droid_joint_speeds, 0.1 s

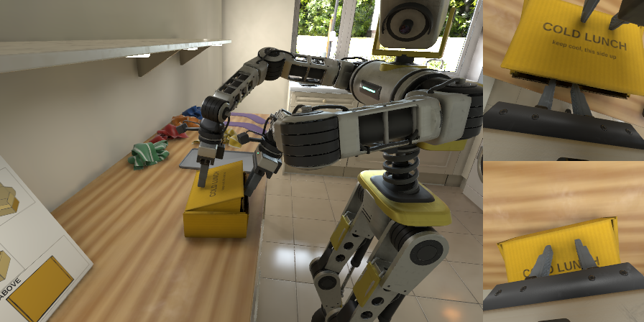R joints 99 5 -118 69 -81 63 62, 544 -10 102, 19 0 -98, 0 -100 0, 44. L joints 85 21 -102 115 55 -83 99, 411 29 94, 41 0 -91, -1 -100 -1, 30. Torso joints 456. Base. Camera 448 740 487, -2 -92 -40, -100 1 2

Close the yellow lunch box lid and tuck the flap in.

[-0.01, 0.00, 0.00, -0.03, 0.00, 0.00, -0.03, 0.60, 0.02, -0.01, 0.02, 0.05, 0.02, -0.04, 0.03, 0.73, 0.000, 0.000, 0.000, 0.00]
